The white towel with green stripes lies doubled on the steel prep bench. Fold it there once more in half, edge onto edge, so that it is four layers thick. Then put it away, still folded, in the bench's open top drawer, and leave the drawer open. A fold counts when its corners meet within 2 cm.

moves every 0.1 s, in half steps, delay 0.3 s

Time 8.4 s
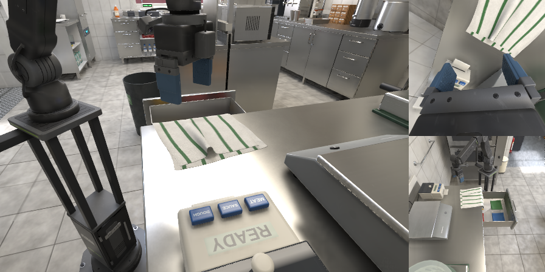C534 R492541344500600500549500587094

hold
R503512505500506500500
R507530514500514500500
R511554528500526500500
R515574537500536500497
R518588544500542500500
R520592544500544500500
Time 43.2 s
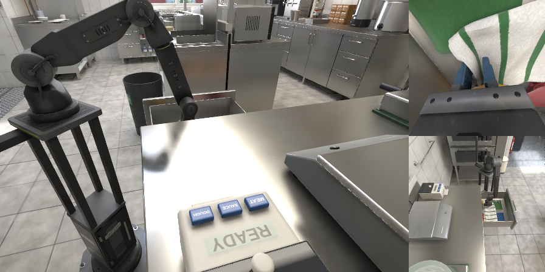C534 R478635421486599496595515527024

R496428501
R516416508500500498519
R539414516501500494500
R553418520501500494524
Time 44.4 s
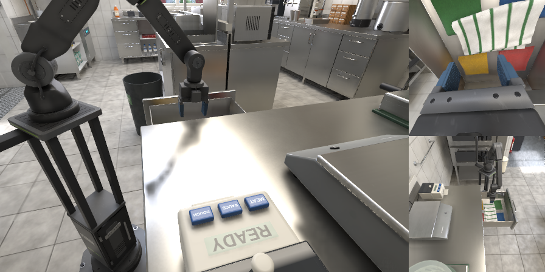C534 R489595426494600499596506526075

R524466510
hold
R502500500
hold
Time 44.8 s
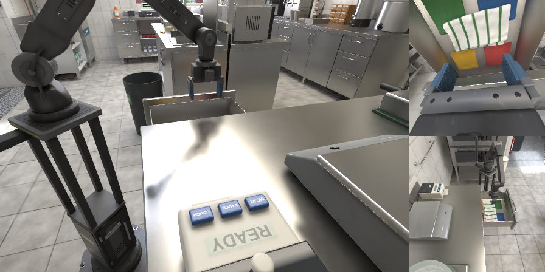C534 R501578431499600500597501526094

hold
hold
R504510501500488500497
R510520501498474501490
R516532502497458503500
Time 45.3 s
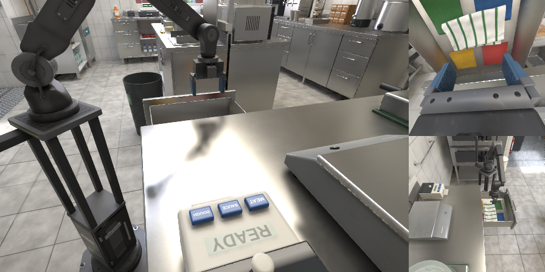C534 R503576432500600500597500526094

R522540504497446503483
R524546502495442503500
R524546502495442503485
R526546503497440503500
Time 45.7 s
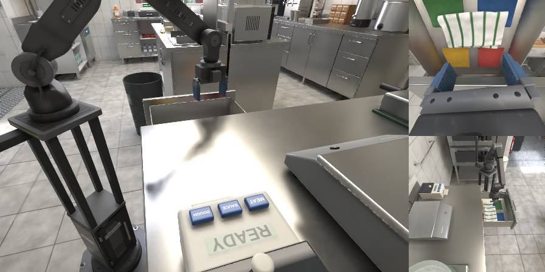C534 R505582432499600499588502548090

R526544503497440503493
R524544502498440501500
R524544504498442501493
R526546503495442503500
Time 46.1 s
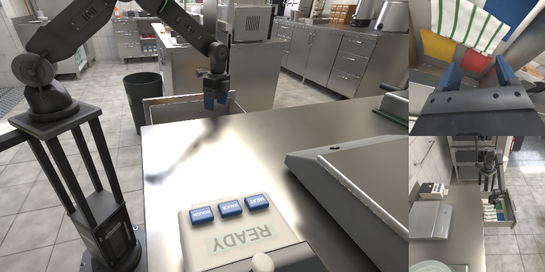C534 R510590433498600495562505578070

R527552499493442502494
R532564490494450500500
R537576478492456500494
R539584471490462499500
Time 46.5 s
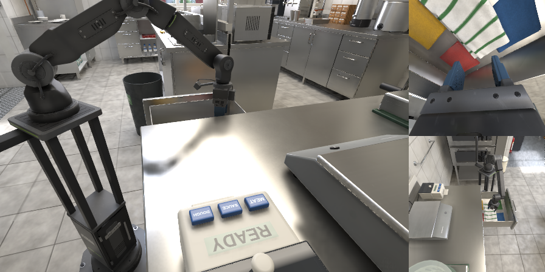C534 R516602433499600491517510598052

R537584468490466498497
R532570473492472498500
R523548481494480499500
R511524490496490499500
